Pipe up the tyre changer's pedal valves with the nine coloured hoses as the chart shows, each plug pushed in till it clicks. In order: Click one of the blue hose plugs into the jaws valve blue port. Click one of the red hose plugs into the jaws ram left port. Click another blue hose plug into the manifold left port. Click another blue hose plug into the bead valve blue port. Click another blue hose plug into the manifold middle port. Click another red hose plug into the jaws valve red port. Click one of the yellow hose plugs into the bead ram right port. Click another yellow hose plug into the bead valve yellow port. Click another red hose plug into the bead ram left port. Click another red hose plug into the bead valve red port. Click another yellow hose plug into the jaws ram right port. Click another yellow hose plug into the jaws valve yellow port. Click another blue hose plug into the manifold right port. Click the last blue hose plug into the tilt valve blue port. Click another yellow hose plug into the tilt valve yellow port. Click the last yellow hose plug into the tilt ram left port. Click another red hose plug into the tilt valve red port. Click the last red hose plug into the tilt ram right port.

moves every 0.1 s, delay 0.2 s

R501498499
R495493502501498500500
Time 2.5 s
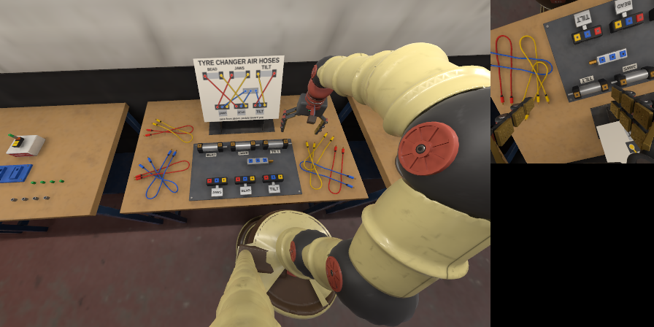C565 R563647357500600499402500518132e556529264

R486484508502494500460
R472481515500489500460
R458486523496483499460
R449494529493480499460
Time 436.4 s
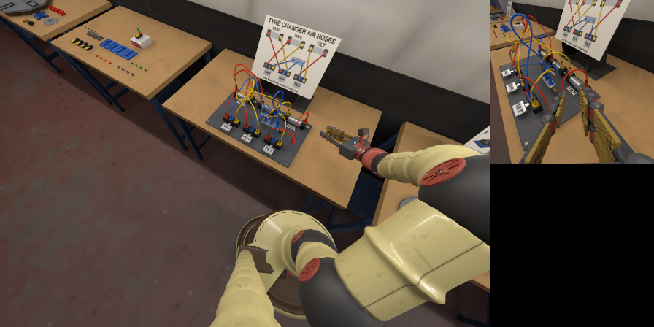C565 R599657361467547581593500538025e573545257

hold
hold
hold
hold
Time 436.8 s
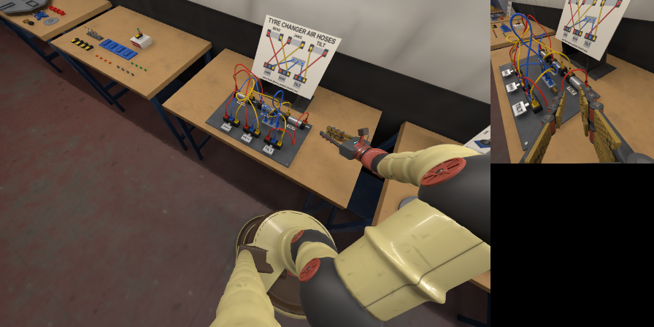C565 R599657361467547581592500538025e573545257

hold
hold
hold
hold
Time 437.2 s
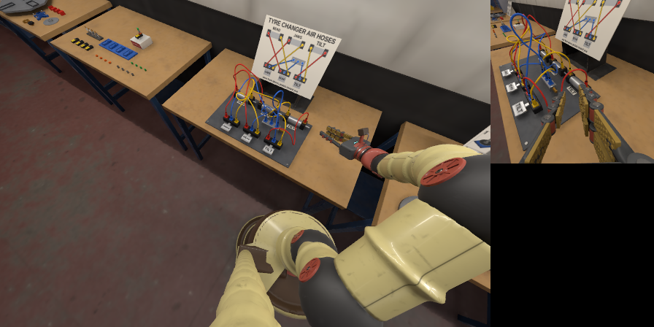C565 R599657361467547581593500538025e573545257

done
